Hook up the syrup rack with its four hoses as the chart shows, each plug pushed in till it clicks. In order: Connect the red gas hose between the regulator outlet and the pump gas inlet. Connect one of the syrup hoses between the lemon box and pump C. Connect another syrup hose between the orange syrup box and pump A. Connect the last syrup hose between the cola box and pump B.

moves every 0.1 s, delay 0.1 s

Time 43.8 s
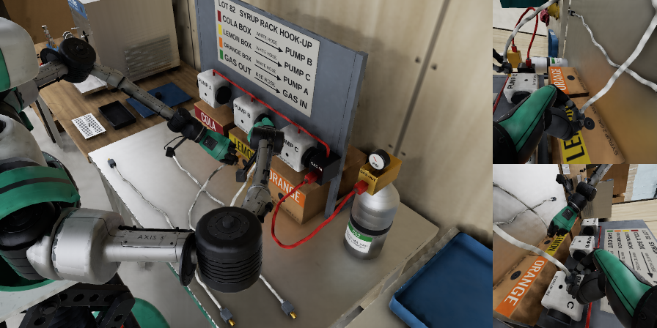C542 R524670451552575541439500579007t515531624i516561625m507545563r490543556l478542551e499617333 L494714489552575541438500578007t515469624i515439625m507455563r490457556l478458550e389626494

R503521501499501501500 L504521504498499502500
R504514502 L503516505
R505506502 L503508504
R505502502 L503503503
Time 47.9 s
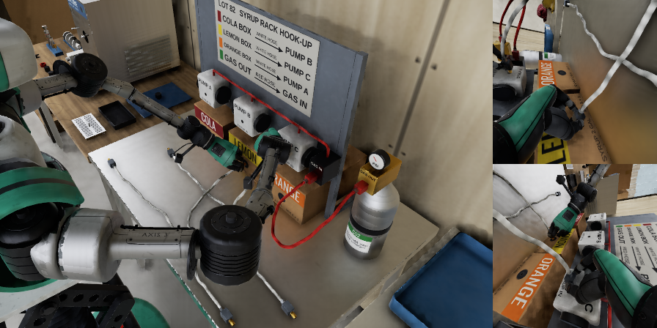C542 R528679454552576539439500580007t517532624i516561625m507545563r490543556l478542551e500621338 L499722493550577540437500578007t516469624i515439625m507455563r490457556l478458550e395632490

R494499495
R496499496
Lt503460479
hold
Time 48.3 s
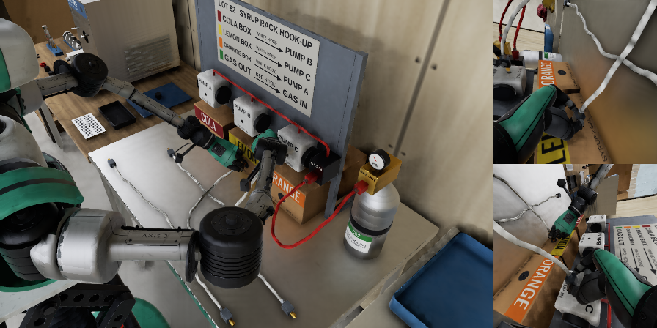C542 R527679452552576539440500580006t514532623i516562625m507545563r490543556l478542551e500620337 L499722493550577540437500578007t516469624i515439625m507455563r490457556l478458550e395632490

hold
hold
hold
hold
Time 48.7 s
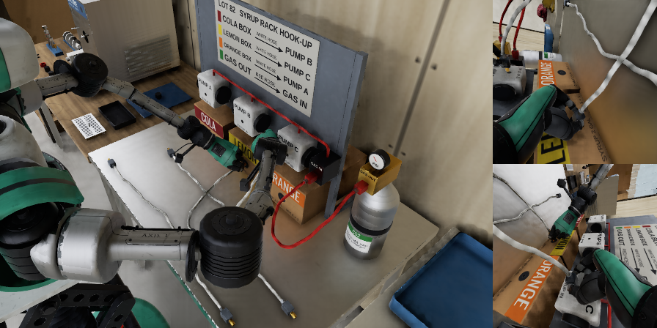C542 R527679452552576539440500580006t513532623i516562625m507545563r490543556l478542551e500620337 L499722493550577540437500578007t516469624i515439625m507455563r490457556l478458550e395632490

R501500499500501500500 L501500501
R502500499501502500500
R503499499501502499500
hold
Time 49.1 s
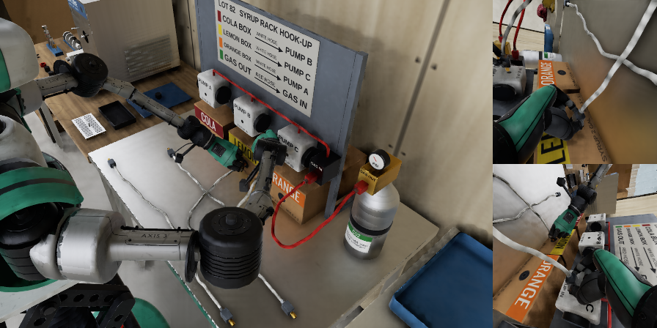C542 R527679452553575539441499581006t513532623i516562625m507545563r490543556l478542551e500620336 L499722493550577540437500578007t516469624i515439625m507455563r490457556l478458550e395632490

hold
R501500500
Rt508538480i508459476
hold
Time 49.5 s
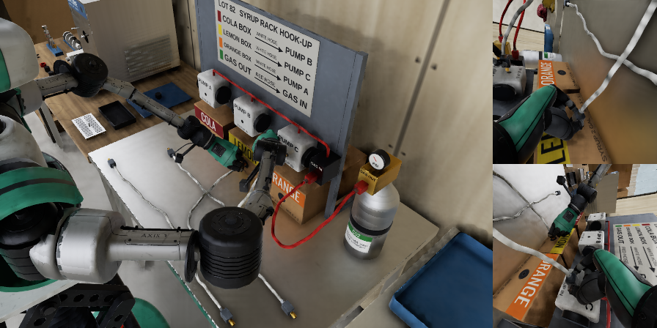C542 R528678452553575539441500581006t512532623i516562625m507545563r490543556l478542551e500620336 L499722493550577540437500578007t516469624i515439625m507455563r490457556l478458550e395632490

hold
hold
R500500500499500501500t509539480
R500500500498499502500
R500500501498499502500
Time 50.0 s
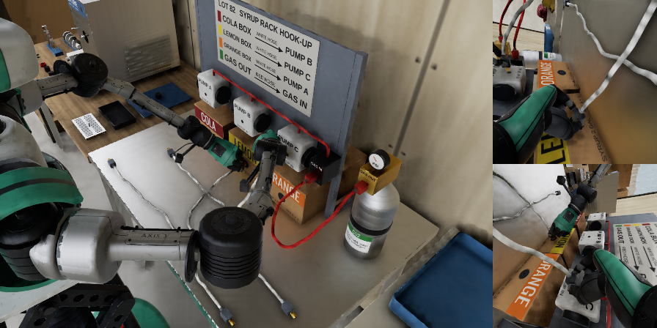C542 R528679452553576538441500581006t513532623i516562625m507545563r490543556l478542551e500620336 L499722493550577540437500578007t516469624i515439625m507455563r490457556l478458550e395632490

R499500501499499502500
hold
hold
hold
